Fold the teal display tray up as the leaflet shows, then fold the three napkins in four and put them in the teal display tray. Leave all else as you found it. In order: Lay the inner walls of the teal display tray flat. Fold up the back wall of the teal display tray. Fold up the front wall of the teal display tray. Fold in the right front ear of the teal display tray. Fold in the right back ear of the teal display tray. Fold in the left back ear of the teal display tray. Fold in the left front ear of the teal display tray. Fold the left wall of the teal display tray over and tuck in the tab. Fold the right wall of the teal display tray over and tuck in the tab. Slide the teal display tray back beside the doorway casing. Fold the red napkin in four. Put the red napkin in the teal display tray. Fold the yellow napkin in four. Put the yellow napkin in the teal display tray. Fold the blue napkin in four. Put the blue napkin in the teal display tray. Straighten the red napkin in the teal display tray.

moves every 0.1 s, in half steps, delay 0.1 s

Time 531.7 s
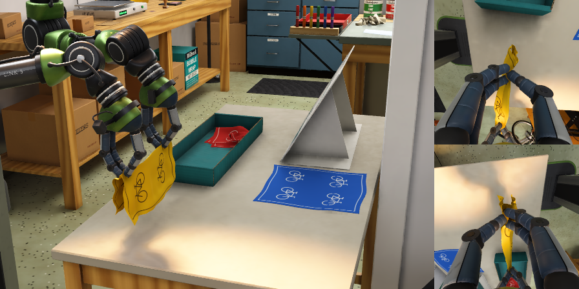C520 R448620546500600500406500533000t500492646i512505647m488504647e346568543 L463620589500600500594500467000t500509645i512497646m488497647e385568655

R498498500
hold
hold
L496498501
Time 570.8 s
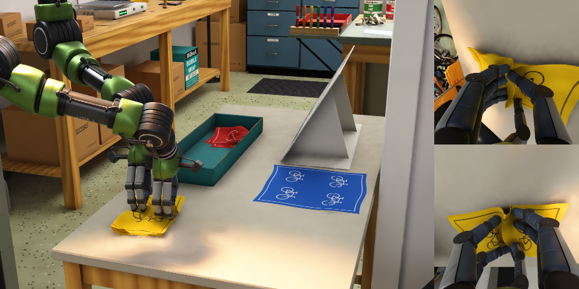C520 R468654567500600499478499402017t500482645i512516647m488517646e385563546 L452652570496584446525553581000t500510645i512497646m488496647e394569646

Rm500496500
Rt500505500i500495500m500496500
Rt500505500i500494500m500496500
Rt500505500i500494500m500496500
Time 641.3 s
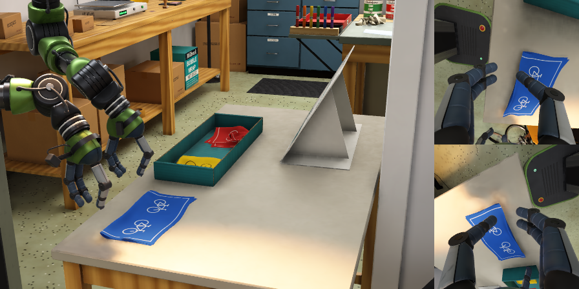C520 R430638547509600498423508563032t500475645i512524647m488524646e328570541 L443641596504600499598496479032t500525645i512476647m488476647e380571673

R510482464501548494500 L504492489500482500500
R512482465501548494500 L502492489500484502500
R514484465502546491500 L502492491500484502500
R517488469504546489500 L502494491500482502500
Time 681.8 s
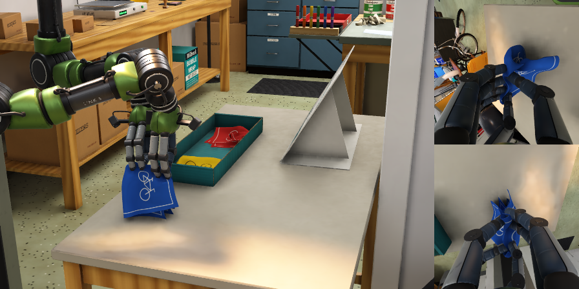C520 R467631569494599484467483407000t500494647i512505648m488508648e380588551 L452630576494573432525567570000t500508643i512492645m488492645e386591657

B500518500
B500532500
B500543500
B500552500
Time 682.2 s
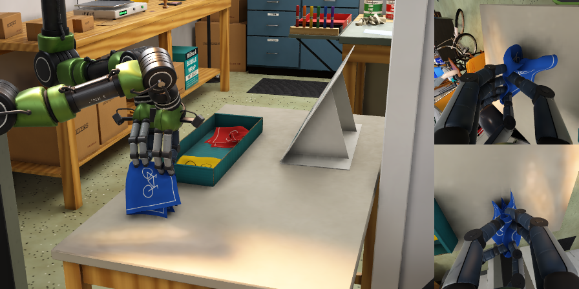C520 R469631577495599485467484407000t500494647i512505648m488508648e382588557 L454630583494574433525566571000t500508643i512492645m488492645e388591664

B501558500
B501562500
B500561500
B500558500
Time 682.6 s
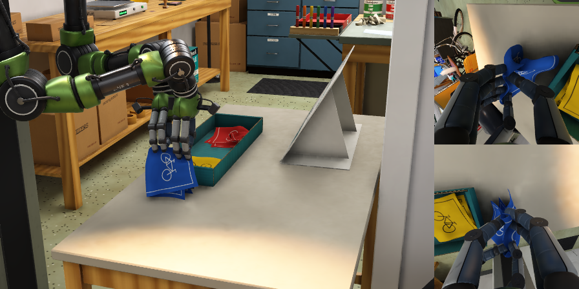C520 R478631601494599484467483407000t500494647i512505648m488508648e390588579 L463630607494573432525567570000t500508643i512492645m488492645e396591686

B500552500
B500544500
B500533500
B500520500
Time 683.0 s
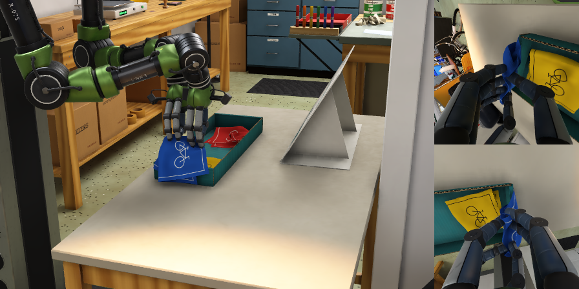C520 R485631623494598483467482407000t500494647i512505648m488508648e398588603 L470630629494573432525567570000t500508643i512492645m488492645e405591710

hold
hold
hold
hold
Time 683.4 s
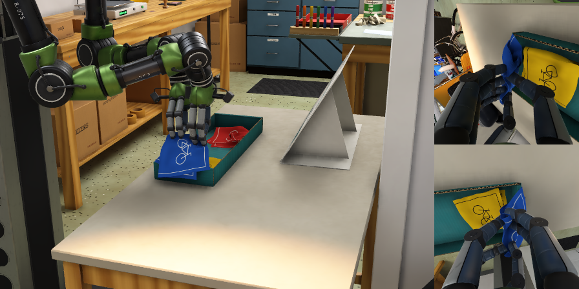C520 R486631623494599484467483407000t500494647i512505648m488508648e399588605 L471630630494573432525567570000t500508643i512492645m488492645e406591711

hold
hold
hold
hold
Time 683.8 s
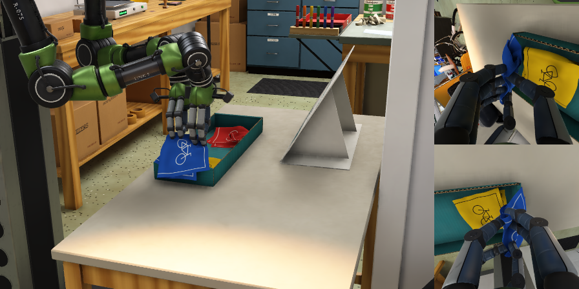C520 R486631624494599484467483407000t500494647i512505648m488508648e399588605 L471630630494573432525567570000t500508643i512492645m488492645e405591711

hold
R504502513 L502502512
R511504528498500500500 L509506529498500500500
R518506541496500501500 L516508542496498501500
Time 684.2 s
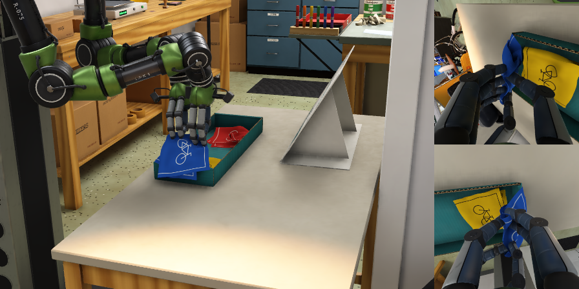C520 R487631625494599484467483407000t500494647i512505648m488508648e400588605 L471631632494573432525567570000t500508643i512492645m488492645e405591712

R520506543 L518506543
R518506543496500501500 L518506543
R516506542 L514506542498500500500
R516506542498500500500 L513508540496500501500
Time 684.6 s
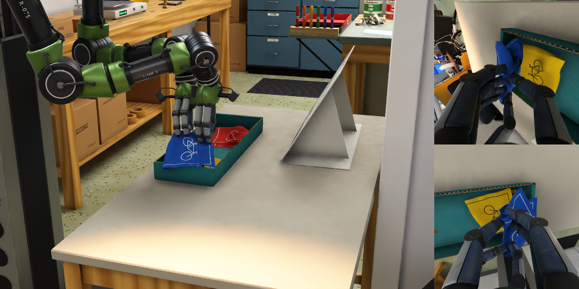C520 R490633633493598481467480408000t500494647i512505648m488508648e404586608 L475632639494572431524568569000t500508643i512492645m488492645e402590712

R514506542498500500500 L513508540
R514508542 L513508540
R513508540 L511508541
R513510540 L511510541
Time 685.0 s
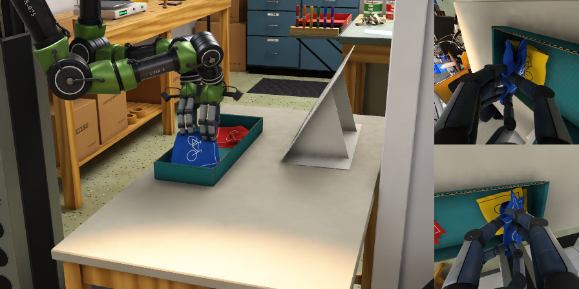C520 R493634640493598480468479408000t500494647i512505648m488508648e408585611 L477633646494571429524570568000t500508643i512492645m488492645e400590712

R511510537 L511510539
R507506525 L507506527
R502502512 L503502514
hold
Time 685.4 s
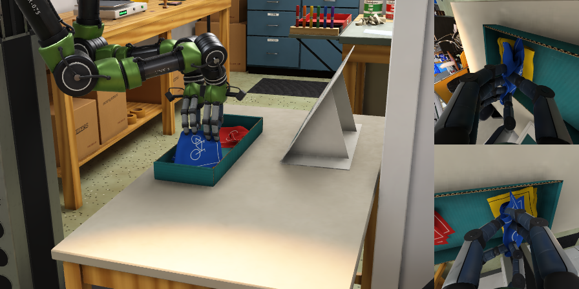C520 R494635645493598480468479408000t500494647i512505648m488508648e411584613 L479635651494571429524570568000t500508643i512492645m488492645e398590711

hold
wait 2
R502502512 L502502512
R508506523 L506508523
R510510535 L510512535
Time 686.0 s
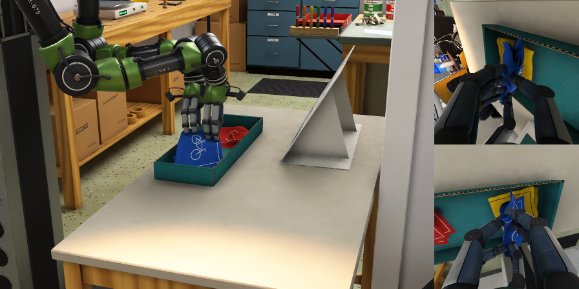C520 R495636646493598480468479408000t500494647i512505648m488508648e411583614 L479635652494571430524569568000t500508643i512492645m488492645e398590711

R511512537 L511512537
R511512537 L511510539
R510510535 L511510537
R510512531 L510512535
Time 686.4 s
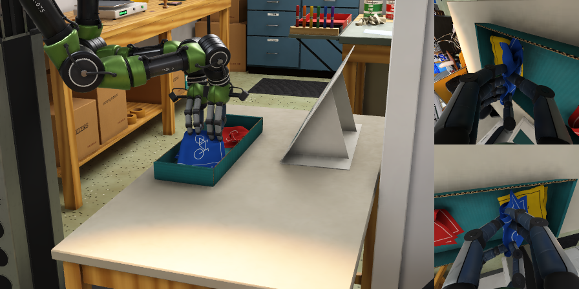C520 R497638652493598480467479408000t500494647i512505648m488508648e414582616 L481637658494571430524570568000t500508643i512492645m488492645e398590710

R510512531 L510514533
R508514531 L508516531
R508514531 L508516531
R508516531 L508516533
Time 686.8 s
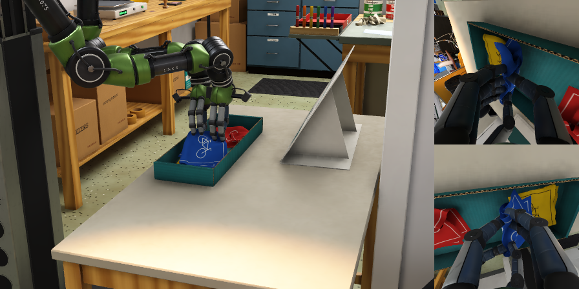C520 R499640658493598480468479408000t500494647i512505648m488508648e418579620 L484640665494571429524570568000t500508643i512492645m488492645e398590708

R510518531 L510514533
R510518531 L510516533
R512518532 L510518535
R512520534 L511522537
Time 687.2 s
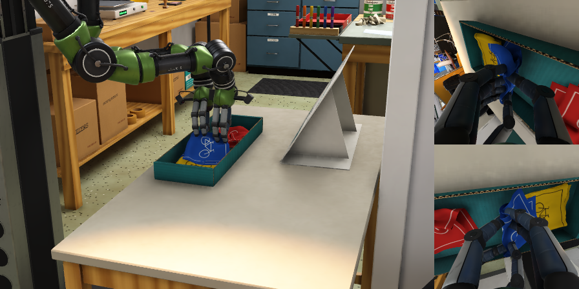C520 R500643663493598480468479408000t500494647i512505648m488508648e420577622 L485642670494571429524570568000t500508643i512492645m488492645e399590707

R513520536 L510522535
R512520532 L510520531
R509518529504500497500 L509518525502500498500
R509516525 L506516523504500497500
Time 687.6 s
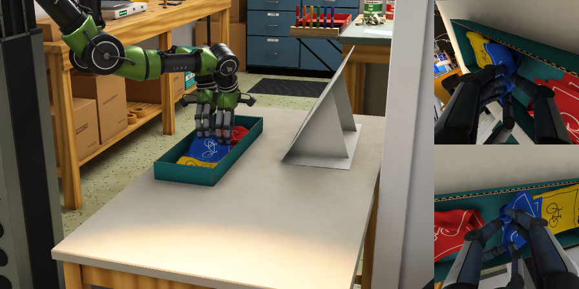C520 R503647670493598480468479408000t500494647i512505648m488508648e426573627 L488647676494571429524570568000t500508643i512492645m488492645e401590706

R506516521 L506516521
R505510515 L503510516504500499500
R501506508502500500500
hold
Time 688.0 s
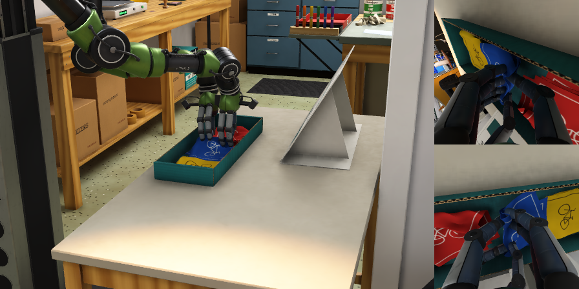C520 R504650674493598481467480408000t500494647i512505648m488508648e428570629 L489649680494572431524568569000t500508643i512492645m488492645e401591706

hold
hold
hold
R498494498 L498494498
R498480498e500482500 L498482498e502482500
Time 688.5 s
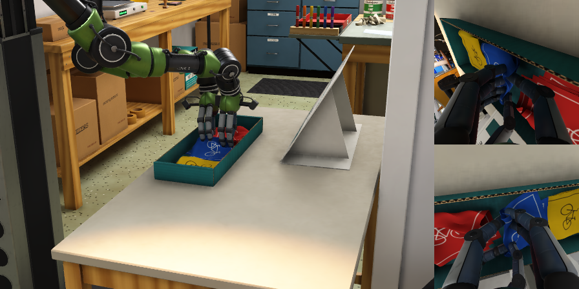C520 R504650674493598482467481407000t500494647i512505648m488508648e428570629 L489649680494572431524568569000t500508643i512492645m488492645e401591706

R498462498e500464500 L498464498e502464500
R498444498e500448500 L496446501e502450500
R496436499e500446500 L496436501e500446500
R496436499e500446500 L496436501e502446500
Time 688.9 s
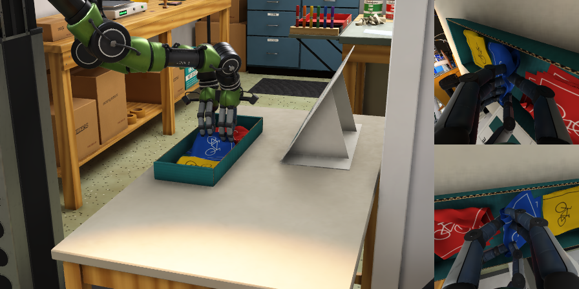C520 R504645674493598482467481407000t500494647i512505648m488508648e428566629 L489645680494572431524568569000t500508643i512492645m488492645e401586706

R498442498e502444500 L498440498e502446500
R498456498e507442503 L498454498e504446499
R500472498e507456503 L498472498e504462499
hold
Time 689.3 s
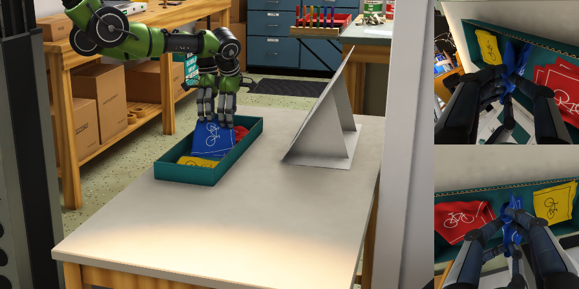C520 R504634674493598482467481407000t500494647i512505648m488508648e428554629 L489634680494572431524568569000t500508643i512492645m488492645e401575706

hold
hold
hold
R497482496502500498500 L497482496502500500500
R497468492506500497500 L497468494504500499500
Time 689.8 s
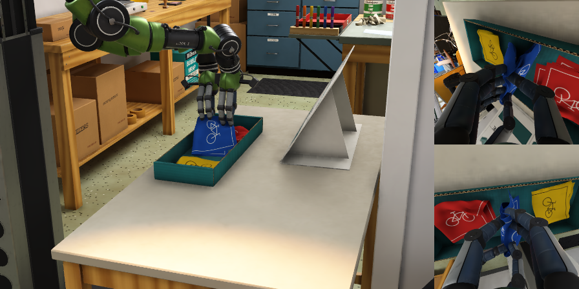C520 R504634674493598482467481407000t500494647i512505648m488508648e428554629 L489633680494572431524568569000t500508643i512492645m488492645e401574706

R494456491508500497500 L495456495508500499500
R494456491508500497500 L495454493508502499500
R495454493508500497500 L495452493508502499500
R496456491508500499500 L494450491508502499500
